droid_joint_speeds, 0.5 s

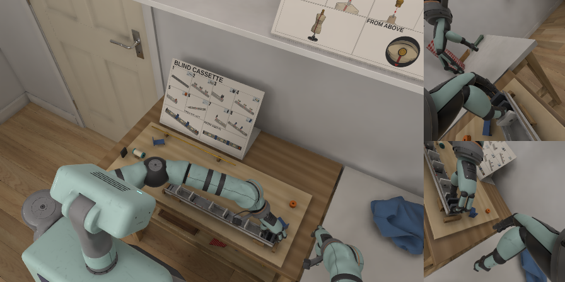R joints 23 118 -34 113 131 -31 -13, 441 -428 142, 0 -1 -100, 91 42 0, 74, tips 13 -4 104, 17 81 107, 3 83 105. L joints 102 -6 -85 49 121 -47 -11, 438 -292 76, 0 -5 -100, -1 100 -5, 28, tips 12 -19 104, 18 -59 106, 3 -60 105. Torso joints 205. Base. Camera -39 -340 1128, 54 31 -78, 50 -87 0

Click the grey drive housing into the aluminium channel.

[0.00, 0.00, 0.00, 0.00, 0.00, 0.00, 0.00, 0.08, 0.000, 0.000, 0.000, 0.000, 0.000, 0.000, 0.000, 0.000, 0.000, 0.06, 0.05, 0.03, 0.06, 0.01, -0.04, 0.07, 0.61, 0.000, 0.005, -0.002, 0.000, 0.000, 0.000, 0.000, 0.000, 0.000, 0.000, 0.000, 0.000, 0.000]
